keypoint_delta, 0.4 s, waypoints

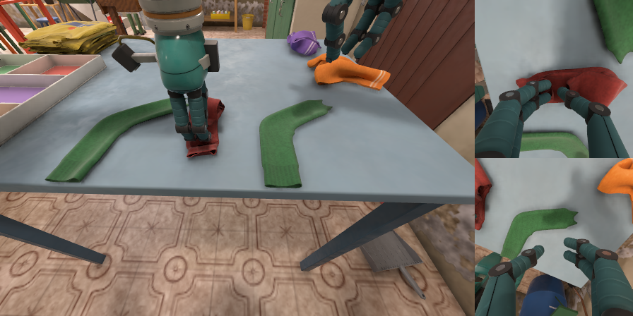R 161 81 291, 0 100 0, 87 0 50, 30, tips 0 -24 145, 12 23 147, -12 23 146. L -64 191 239, 1 100 6, 4 -6 100, 9, tips 0 14 146, 12 -12 146, -12 -12 147. Base. Head 0 49. Camera 214, 0 75 66, 100 0 0

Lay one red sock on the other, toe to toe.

R500500500t500500500i500500500m500500500 L499501495501499516500501485t500506500i500491501m500489501 B500500500
